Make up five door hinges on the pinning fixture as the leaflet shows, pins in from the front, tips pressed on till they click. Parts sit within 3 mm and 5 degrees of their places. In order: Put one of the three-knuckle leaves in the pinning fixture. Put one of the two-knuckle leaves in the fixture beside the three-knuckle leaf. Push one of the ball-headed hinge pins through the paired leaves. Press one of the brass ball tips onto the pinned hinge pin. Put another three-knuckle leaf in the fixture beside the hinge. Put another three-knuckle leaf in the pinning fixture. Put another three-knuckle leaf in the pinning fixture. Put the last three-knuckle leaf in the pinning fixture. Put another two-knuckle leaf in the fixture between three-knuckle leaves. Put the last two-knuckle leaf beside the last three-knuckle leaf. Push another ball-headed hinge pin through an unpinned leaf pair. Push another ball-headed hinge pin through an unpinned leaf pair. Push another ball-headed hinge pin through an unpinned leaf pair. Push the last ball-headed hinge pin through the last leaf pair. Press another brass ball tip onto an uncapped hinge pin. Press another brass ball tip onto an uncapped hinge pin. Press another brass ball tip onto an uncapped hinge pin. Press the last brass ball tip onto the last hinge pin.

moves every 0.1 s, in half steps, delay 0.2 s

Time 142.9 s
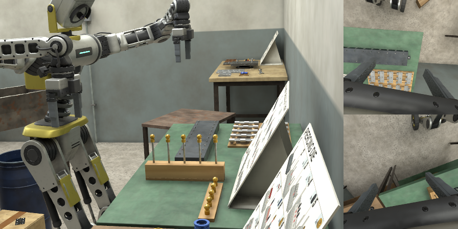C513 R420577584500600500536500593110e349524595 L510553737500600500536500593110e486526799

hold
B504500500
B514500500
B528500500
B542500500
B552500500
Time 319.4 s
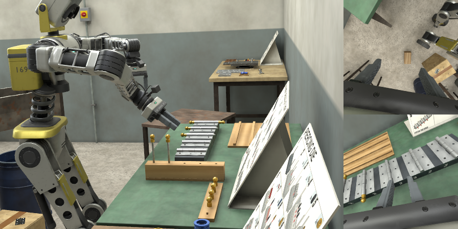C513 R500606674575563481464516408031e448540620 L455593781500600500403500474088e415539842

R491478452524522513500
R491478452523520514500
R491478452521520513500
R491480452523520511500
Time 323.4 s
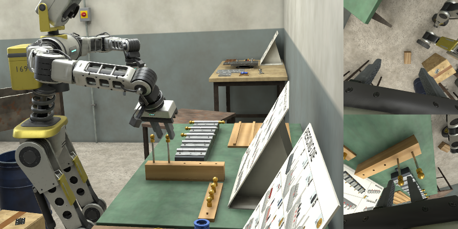C513 R492596596523585548410500544029e411538590 L455593781500600500403500474088e415538842

hold
hold
hold
hold
R503500497500502500493
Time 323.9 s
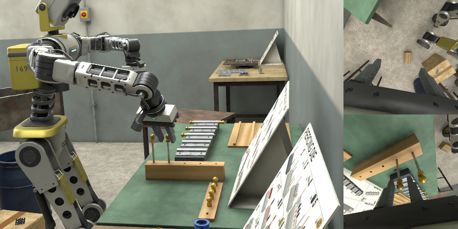C513 R492598597523585548410500544029e411537591 L455593781500600500403500474088e415538842

R503500497500502500471
R501500499
hold
hold
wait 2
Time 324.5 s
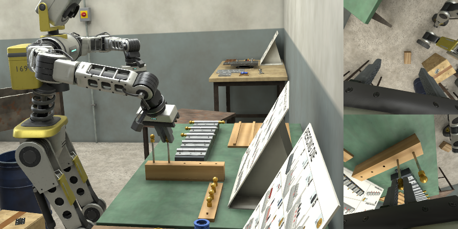C513 R493598597524585547411500545013e411537591 L455593781500600500403500474088e415538842

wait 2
R500490500
R501480499
R501472499
R500468500
R500462500
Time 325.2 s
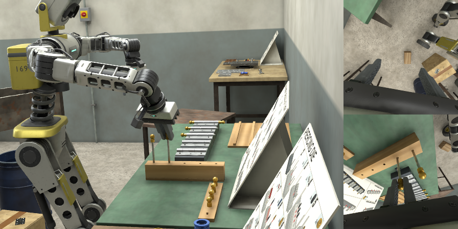C513 R493594596524585547411500545013e411536591 L455593781500600500403500474088e415538842

R500460500
R500462500
R500462500
R499456504499498499500
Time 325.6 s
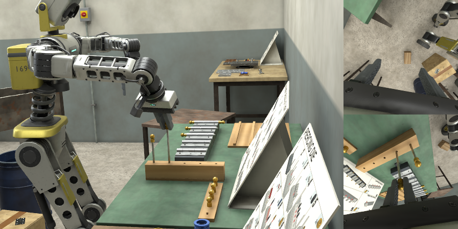C513 R493586596524585547411500545013e410535590 L455593781500600500403500474088e415538842

R496454513496494499500
R493470524489488494500
R492490534482484490500
R492500540477482489500
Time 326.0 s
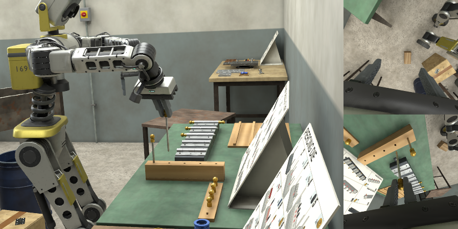C513 R492577599524586544409504541013e408533590 L455593781500600500403500474088e415538842

R493502541477480489500
R495502542477478489500
R492502542477478489500
R490502541477478489500
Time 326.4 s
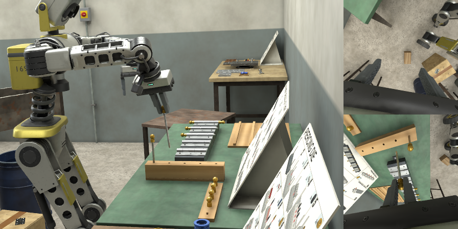C513 R490577608525591532405518524013e404532588 L455593781500600500403500474088e415538842

R492502540477478489500
R492502540477480489500
R490504541477480489500
R490504541476478487500
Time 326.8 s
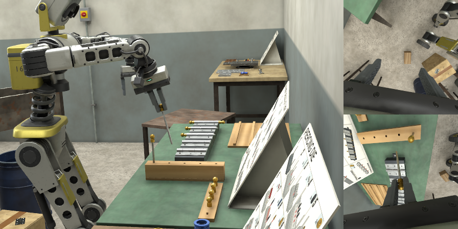C513 R488578617529594520404529504013e403532588 L455593781500600500403500474088e415538842

R492502542476478487500e501492501
R492502542477480489500e506490503
R492504542477480489500
R490514538477478489500
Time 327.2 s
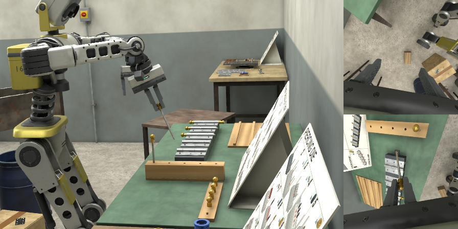C513 R486579628537593506409537480013e403531588 L455593781500600500403500474088e415538842

R490522533476478490500
R490528527476480487500
R490532527476480487500
R487534527477478489500
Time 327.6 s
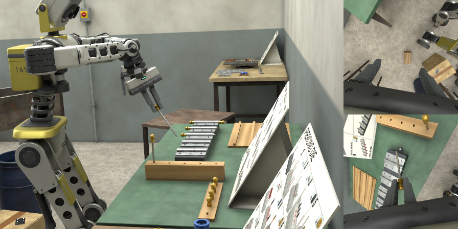C513 R485583634543590497416539462013e406532589 L455593781500600500403500474088e415539842

R487534527477478489500
R489534526477480489500
R490532527474480489500
R490530530474478489500
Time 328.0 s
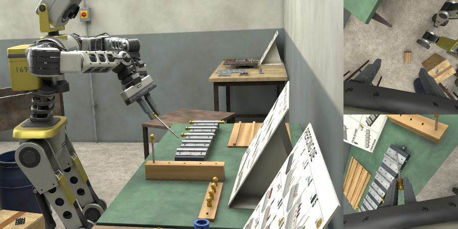C513 R482591640552585489428537442013e409533590 L455593781500600500403500474088e415539842

R490530530477478489500
R489530528477480489500
R489532528476480487500
R489532528476478487500
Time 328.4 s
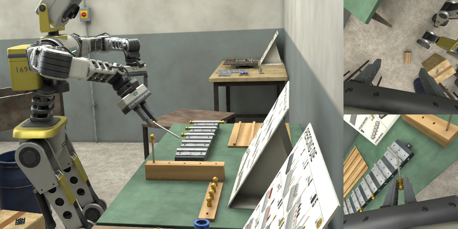C513 R479598647563576483443529423013e416536593 L455593781500600500403500474088e415539842

R489532528477478489500e540516522
R489532528477480489500e543520528
R490530530476480487500e543528531
R489532531476478487500e543530534
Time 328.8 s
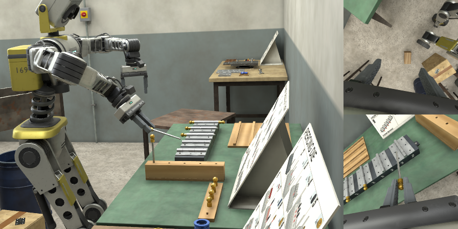C513 R477604653571568481457520412013e425541598 L455593781500600500403500474088e415538842

R489536531477478489500e538538538
R489538537479482490500e531554537
R490540541482484490500e527560541
R492536537487488493500e523548537
